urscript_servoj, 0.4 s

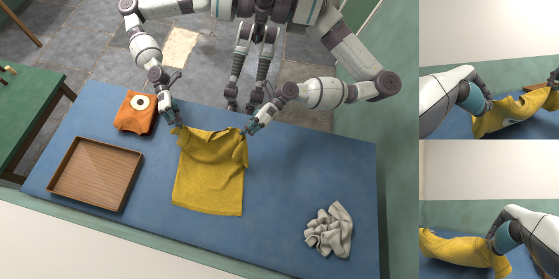R joints 74 78 -53 123 10 -13 100, 723 -249 187, 45 63 -63, 82 -1 57, 0, tips 21 51 151, 25 69 153, 9 55 79. L joints 94 57 -73 134 5 -49 99, 697 41 204, 48 -55 -69, -82 1 -57, 0, tips 19 -50 151, 25 -66 153, 9 -56 78. Torso joints 352. Base. Camera 1121 14 1053, -38 -12 -92, -25 97 -2
servoj([1.2859, 1.3599, -0.9216, 2.1432, 0.1732, -0.2226, 1.7375]) # right
rq_move(255) # right
set_thumb([0.021, 0.051, 0.151]) # right
set_index([0.025, 0.069, 0.153]) # right
set_middle([0.009, 0.055, 0.079]) # right
servoj([1.6482, 0.9958, -1.2668, 2.3349, 0.0859, -0.8635, 1.7357]) # left
rq_move(255) # left
set_thumb([0.019, -0.050, 0.151]) # left
set_index([0.025, -0.066, 0.153]) # left
set_middle([0.009, -0.056, 0.078]) # left
set_torso([0.352])
set_base([0.000, 0.000, 0.0000])

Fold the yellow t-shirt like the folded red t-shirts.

servoj([1.0070, 1.3714, -0.7184, 2.1834, -0.0498, -0.2071, 1.8884]) # right
set_thumb([0.024, 0.070, 0.144]) # right
set_index([0.028, 0.050, 0.146]) # right
set_middle([0.009, 0.055, 0.080]) # right
servoj([1.5495, 1.0051, -1.2876, 2.4011, -0.0664, -0.9202, 1.7883]) # left
set_thumb([0.024, -0.069, 0.144]) # left
set_index([0.029, -0.047, 0.145]) # left
set_middle([0.009, -0.056, 0.079]) # left
